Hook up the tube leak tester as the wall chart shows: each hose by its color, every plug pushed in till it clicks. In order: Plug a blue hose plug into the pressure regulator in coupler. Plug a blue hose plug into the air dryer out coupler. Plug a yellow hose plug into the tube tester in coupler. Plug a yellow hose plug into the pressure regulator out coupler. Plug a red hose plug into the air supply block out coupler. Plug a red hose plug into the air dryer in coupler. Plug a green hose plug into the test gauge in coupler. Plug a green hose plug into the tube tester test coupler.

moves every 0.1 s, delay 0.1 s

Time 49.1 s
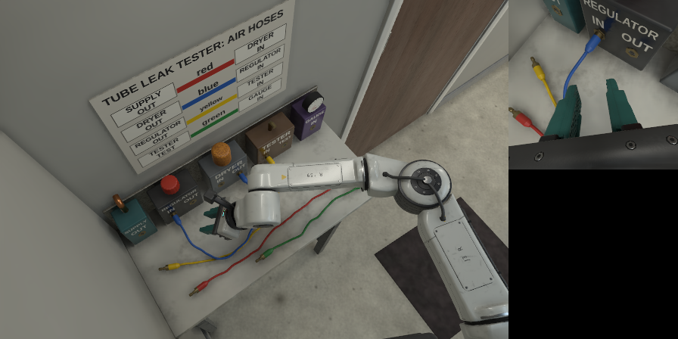C563 R461740330436576511517499599033e579679329

R466506467500485500500
R466510468500485500500
R468513469500485501500
R475519475500488501500
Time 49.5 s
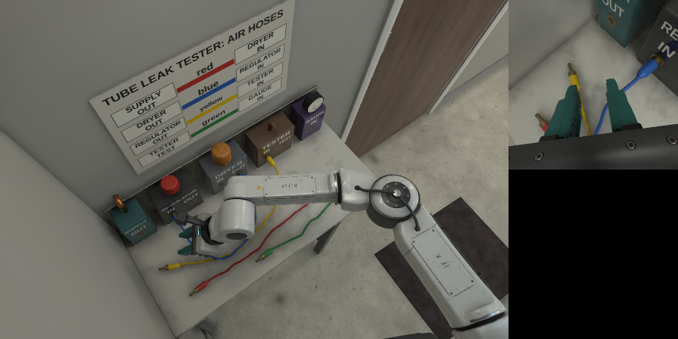C563 R446742316436577497495499600033e565687324

R482525482500491500500
R490522489500495500500
R496516495
R499508499
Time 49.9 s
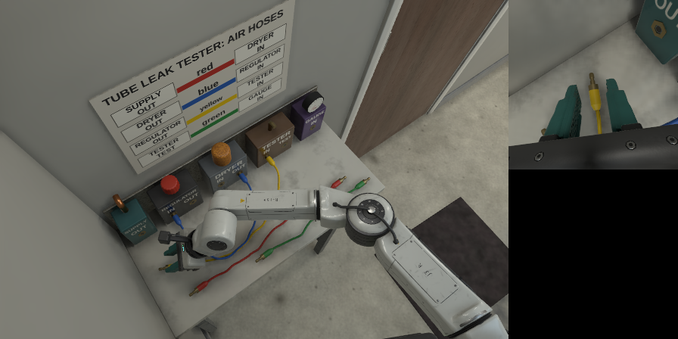C563 R438752308437577488481500598033e557697319

hold
hold
hold
R500503500
R500506500
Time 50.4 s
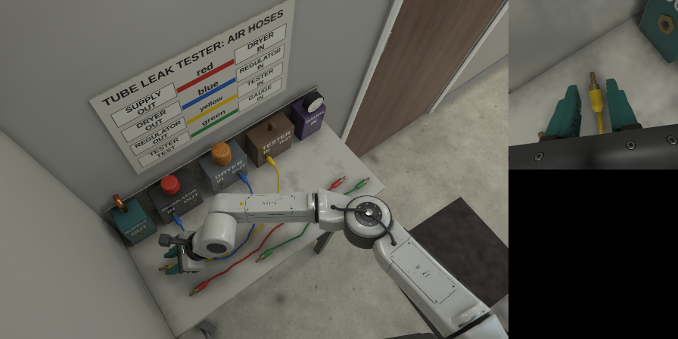C563 R437754308437577488481499598033e556698318

R500509499
R500509499
R499508500
R499507500
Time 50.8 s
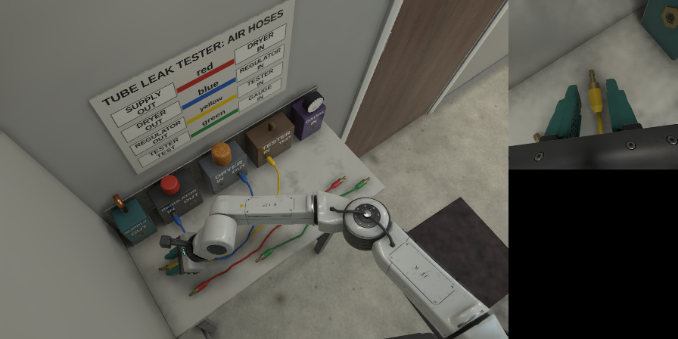C563 R437757307437577488481499598033e556700318

R500505500
R501504500
hold
hold
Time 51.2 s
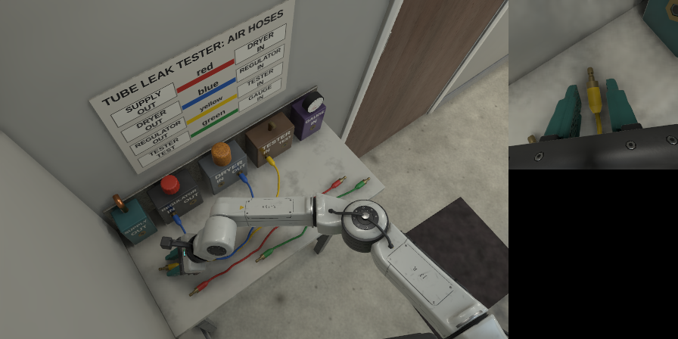C563 R437760308437577488481499598033e556702317

R500500500
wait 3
R501500500500499500467
hold
hold
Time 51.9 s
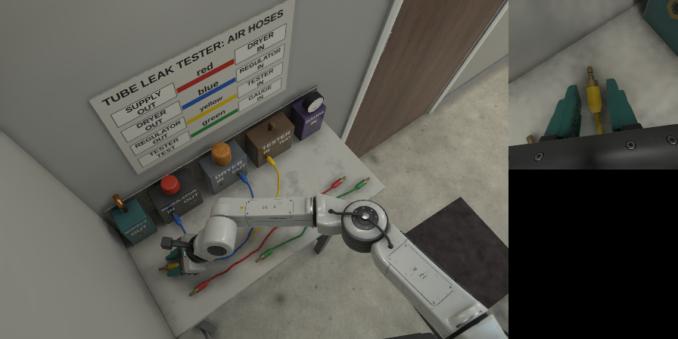C563 R437760308437577488480499598033e556702317

R500500500
hold
hold
hold
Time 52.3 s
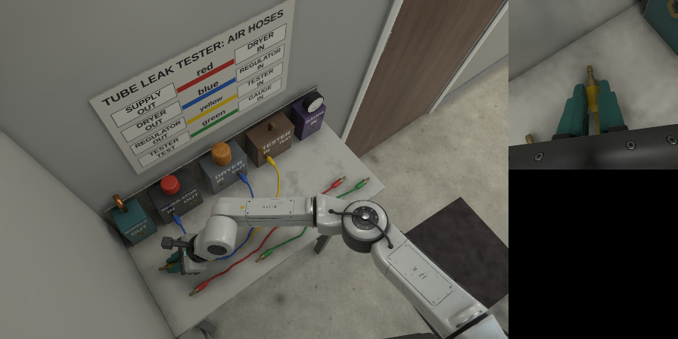C563 R437760308437577488480499598015e556703317

R502495500500503500500
R503490500500507500500
R505483500500511500500
R507480500500514500500
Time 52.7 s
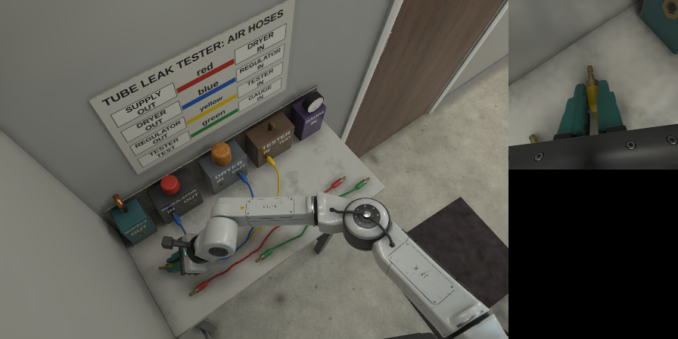C563 R438758308436576491485499599015e557700318

R509478502500516500500
R510479503500517500500
R511480505500517500500e501461500
R512482506500517499500e501464498
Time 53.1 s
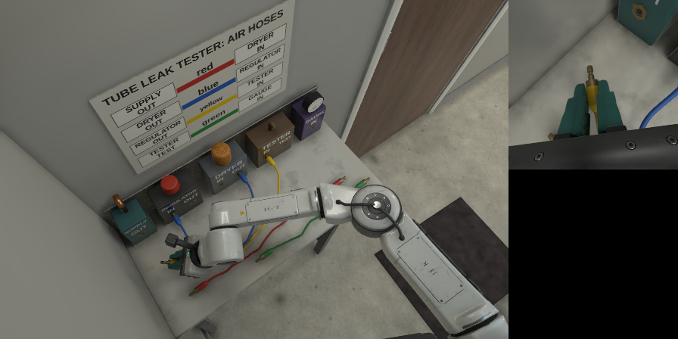C563 R441750309435576505507499600015e558685320

R513484507499518499500e501468497
R514485508500518500500
R514486510500518500500
R514487512500518500500
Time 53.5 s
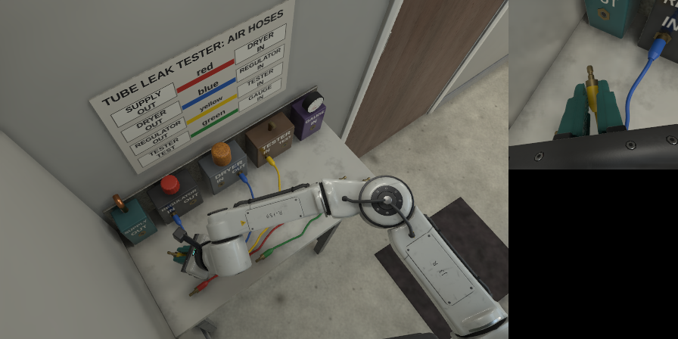C563 R447743312439576521532500595015e558671319

R515489513500517500500
R516490513500517499500
R515493516500518499500
R515497519500518500500
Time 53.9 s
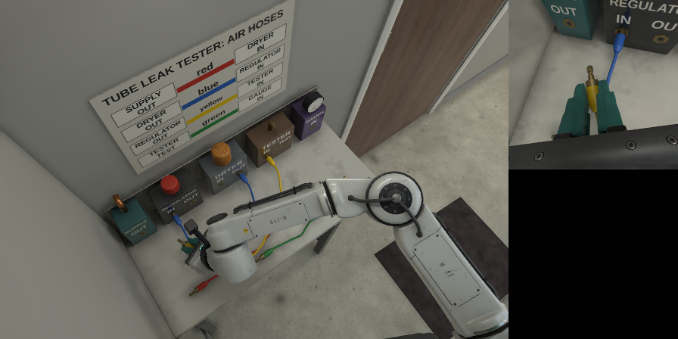C563 R453738317446576536555500584015e559664318

R516503524500517500500
R516508529500517500500
R513515532500516500500
R508521534500513500500
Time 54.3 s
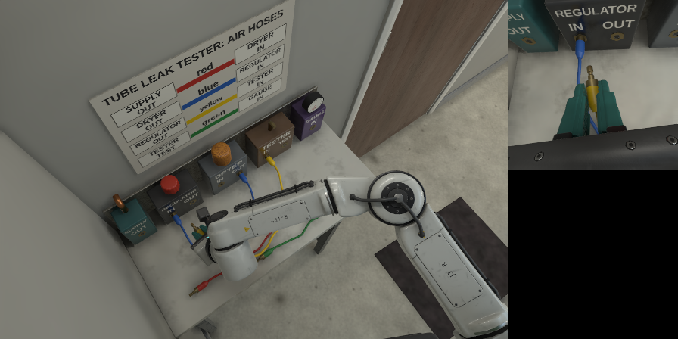C563 R460739327457576548574500567015e560663318

R499523529500508499500
R492520523
R489514516
R491507512
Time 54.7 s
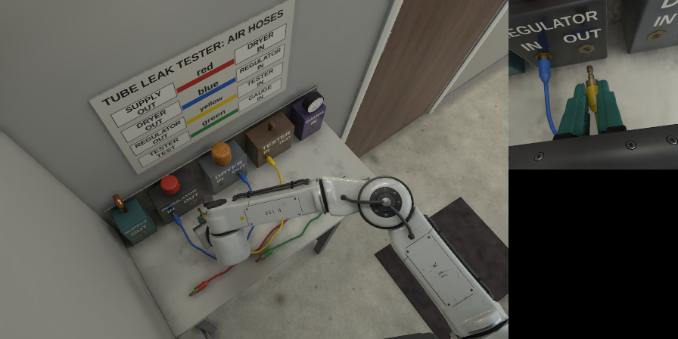C563 R460748339464577553582499557015e557671318

R495502506
hold
hold
R500499500
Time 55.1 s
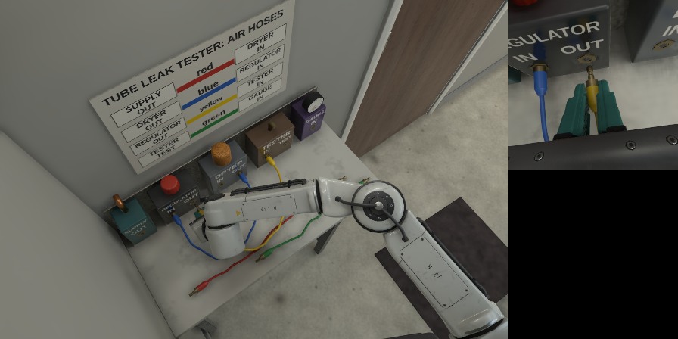C563 R457750343464577553582499557015e555674318

hold
R499498501
R497497501
R497498501
R497499502
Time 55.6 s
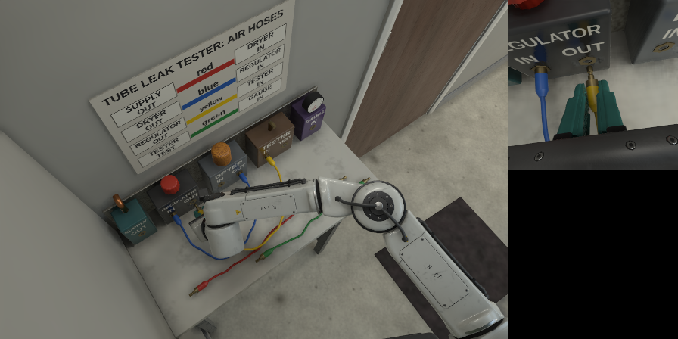C563 R457750343464577553582499557015e555674318

R497499503
R497499503
R498500503
R498500503
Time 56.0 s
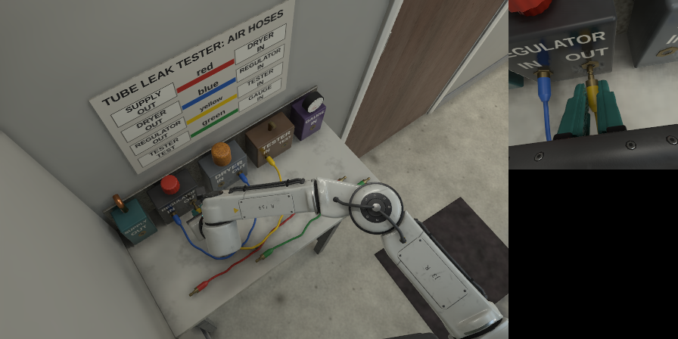C563 R456750344464577553582499557015e554675317

R497499503
R498499503
R497499504
R497499503
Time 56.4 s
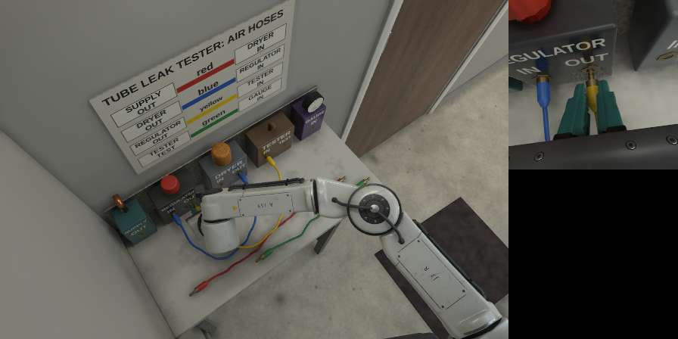C563 R455750346464577553582499557015e554676317

R497499504
R497499504
R497499504
R497499504
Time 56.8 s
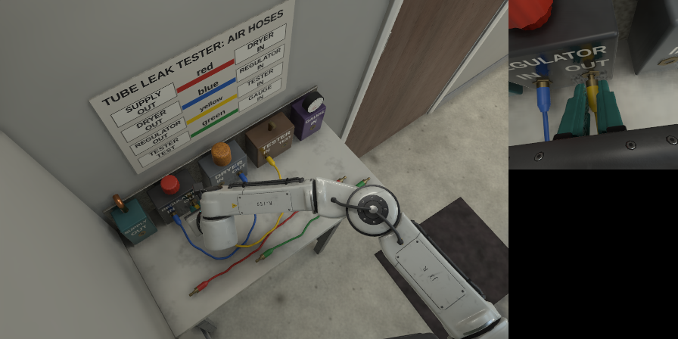C563 R454750347464577553582499557015e553676317

R497499504
R496499505501500501500
R496499505
R496499505
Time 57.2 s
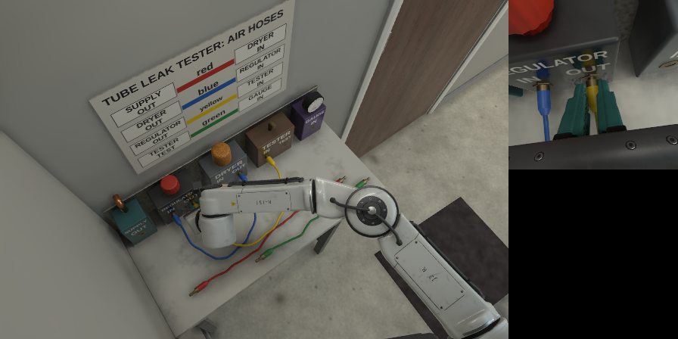C563 R453750348464577553582499557015e553677316

R496499505
R496499505
R496499504
R496499504
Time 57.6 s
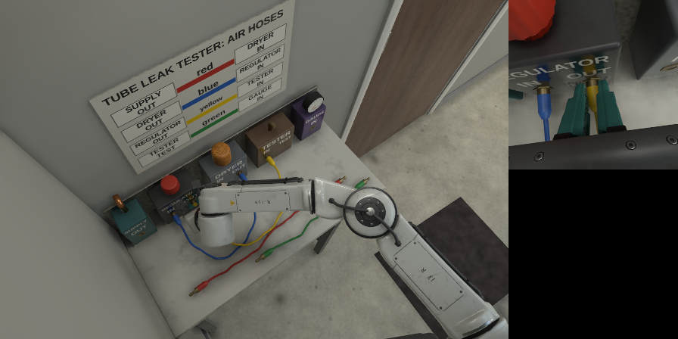C563 R453750349464577553582499557015e552678316

R496499505
hold
hold
R497499504
R498499502
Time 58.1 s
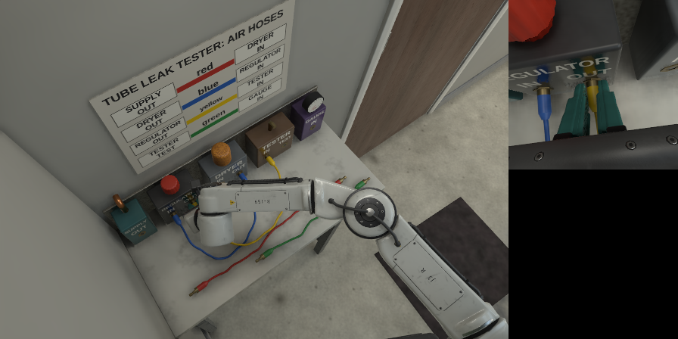C563 R453750349465577553582499557015e552678316

R499499500
R500499499
hold
R500499498
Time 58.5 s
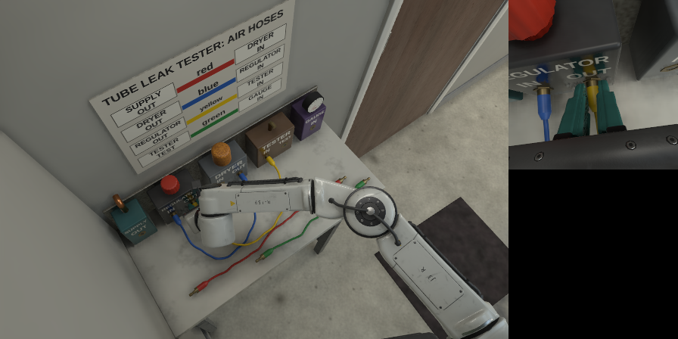C563 R453750349464577553582499557015e552677316

hold
hold
R501499498
R502498497
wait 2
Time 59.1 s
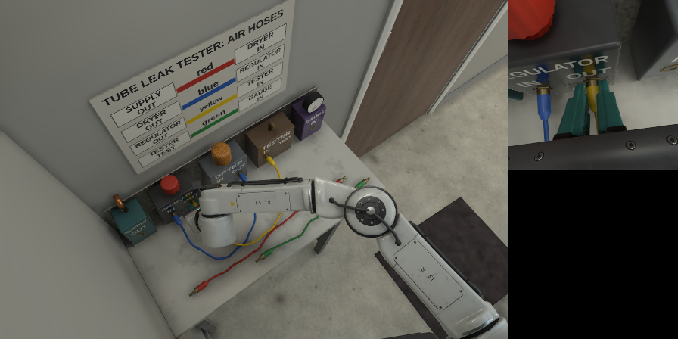C563 R453750349463576553582499557015e552677316

R501498498
R500499499499500500519
R499499499
R500499499500500500500
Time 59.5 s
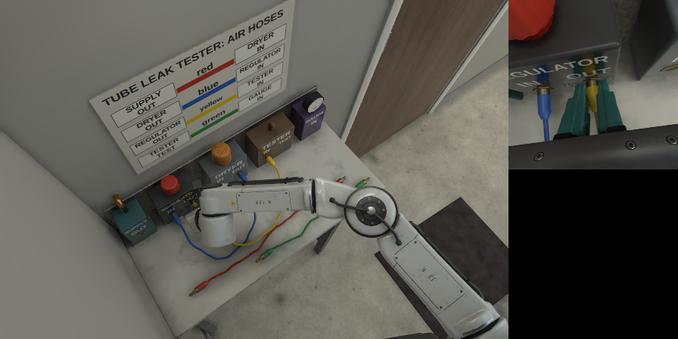C563 R453750349463577553582500557015e553677316

hold
R500499500
hold
hold
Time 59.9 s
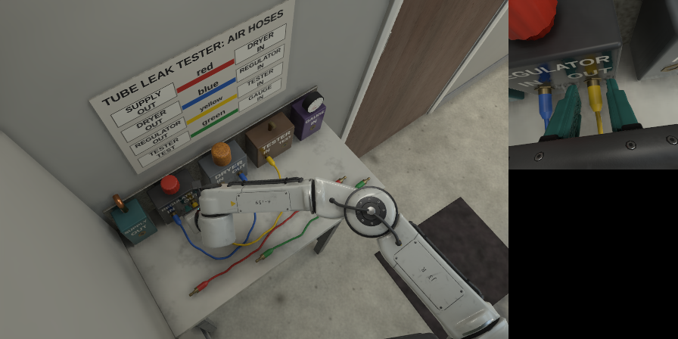C563 R452750348463576553582500557034e552677316

hold
R503495496
R506488491500498500500
R508481483500494500500e512478505
R509479476500489500500e516476507
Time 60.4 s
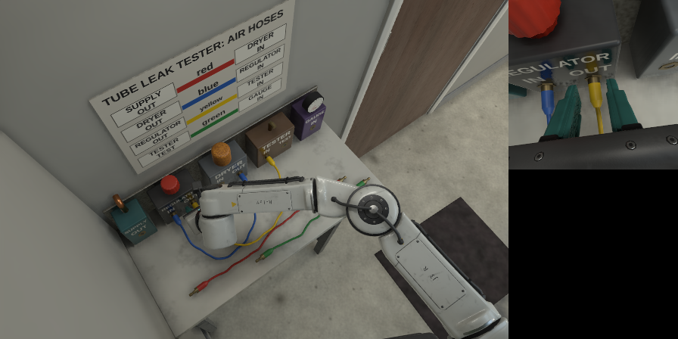C563 R454747347463576553581500558034e554675317

R507481474500486500500
R504487476500484500500
R502492478500482500500
R501495480500482500500
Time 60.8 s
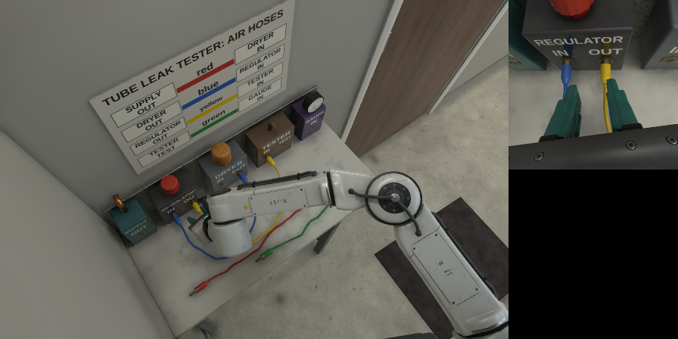C563 R456740336453576545569500572034e561667320

R501496482500483500500
R501498482499483500500
R501499482499482500500
R500500482500482500500
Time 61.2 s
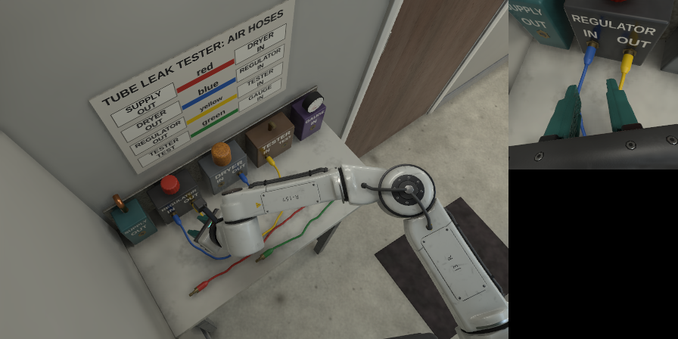C563 R457738328443576532548500588034e567667323

R500500481500482500500
R501500482500483500500
R502500483500483500500
R501500482500482500500
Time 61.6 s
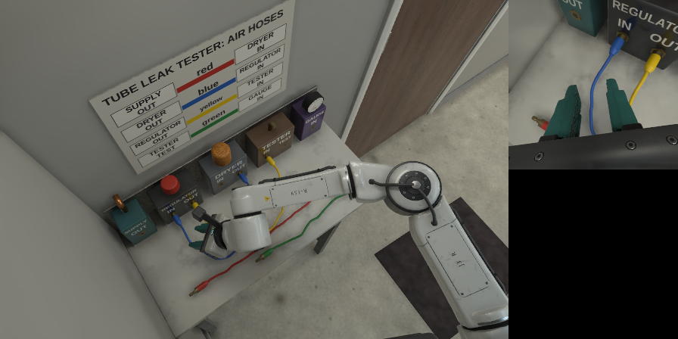C563 R457738321437576516524499597034e572670326

R501500482499482500500
R500501481499483500500
R500502481500483500500
R501502481500482500500
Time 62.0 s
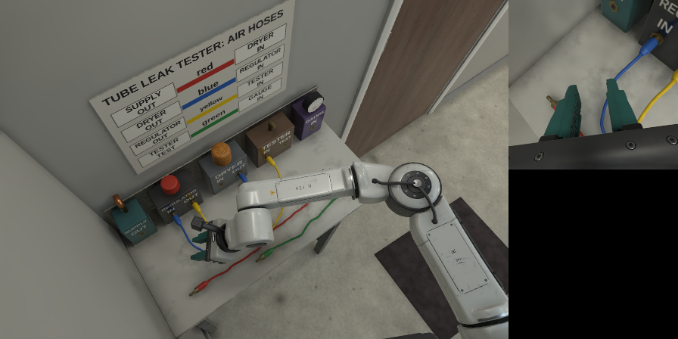C563 R457739313436577499499500600034e575677328

R501503481500482500500
R501503482500483501500
R501504481500483500500
R501506482500482500500
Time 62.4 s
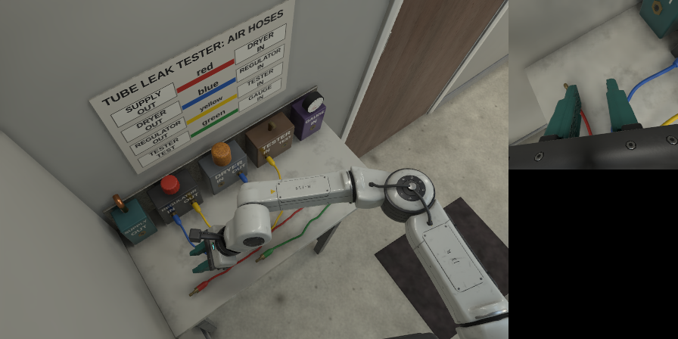C563 R457740305438576483473499596034e575686328

R501510482500482500500
R502514483500483500500
R502518484500485500500
R501522487500487500500
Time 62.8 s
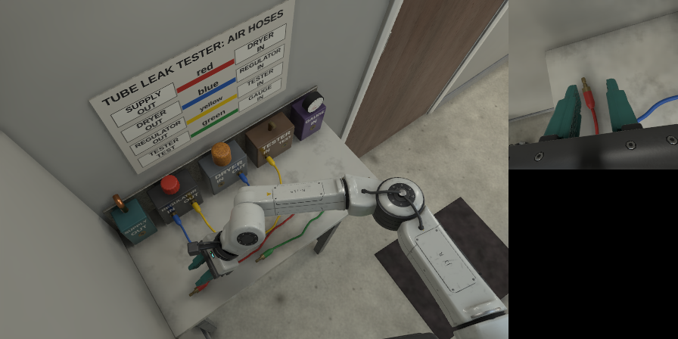C563 R458744297444577468450499587034e573695327

R500520493500492500500
R500514497
R501507499
hold
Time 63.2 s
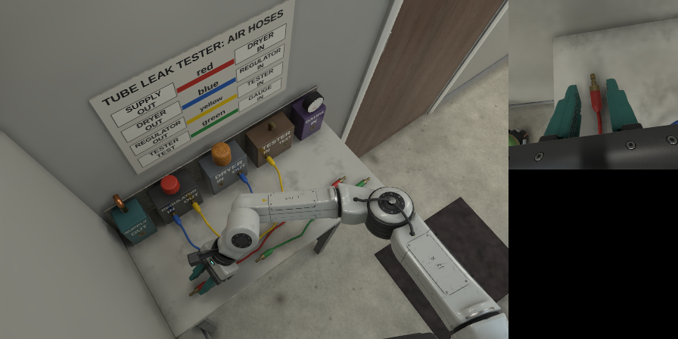C563 R458752294449577461439499579034e571702325

hold
R500500500
hold
hold
hold
R500500500
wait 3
R500504500
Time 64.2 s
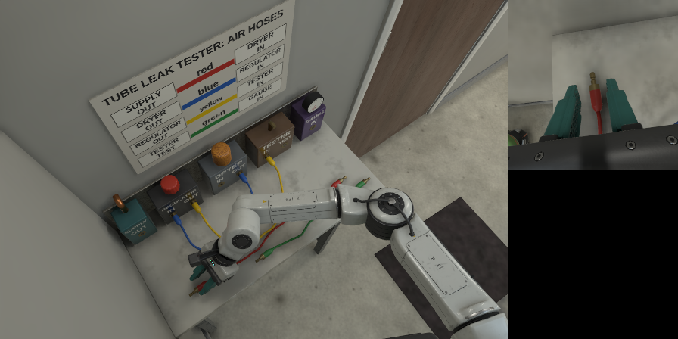C563 R458753294449577461439499580034e571703325

R500509500
R500512499
R500512499
R500510500
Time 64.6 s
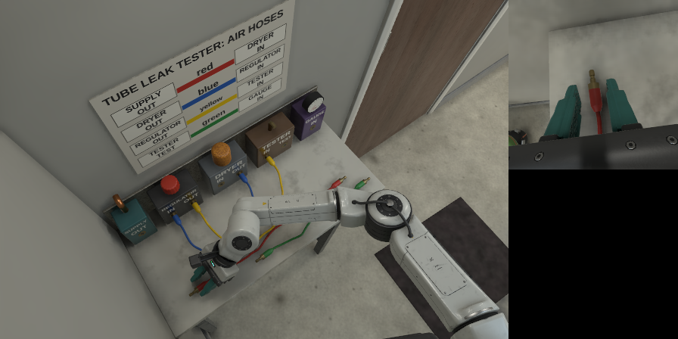C563 R458757294448577461439499580034e571705324

R500508500
R500506500
R499504500
R499502500
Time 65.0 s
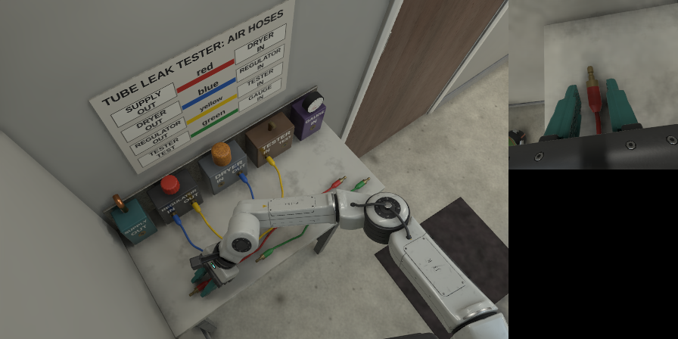C563 R458760294449577461439499580034e570707324

R500501499
hold
hold
R500500500500500500466
hold
R501501500
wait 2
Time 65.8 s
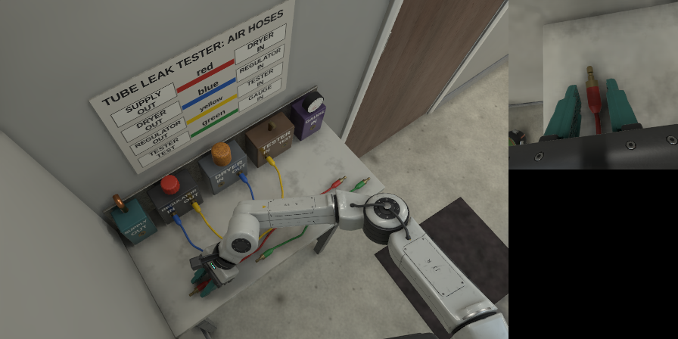C563 R458761294448576461440499580034e570708323

hold
hold
hold
hold
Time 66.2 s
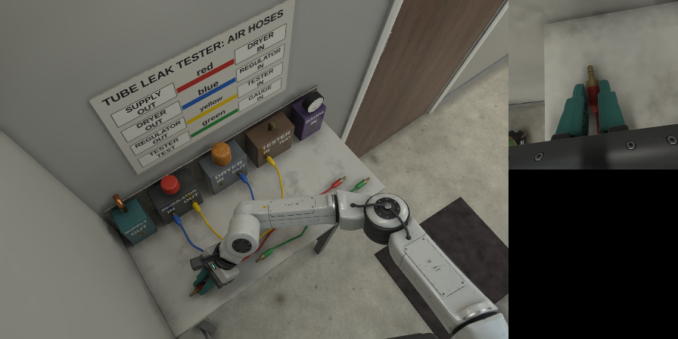C563 R458761293449577461439500580016e570707323

hold
hold
hold
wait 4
R498494501500503500500
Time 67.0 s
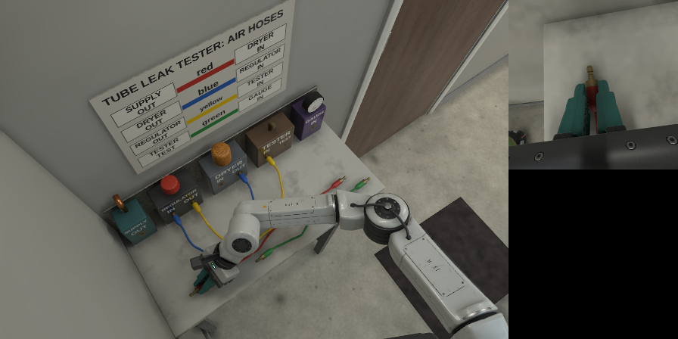C563 R458761294449576461439500580015e570708323

R497486502500507500500
R494478504499511500500
R492477505498514499500
R490479506497516498500
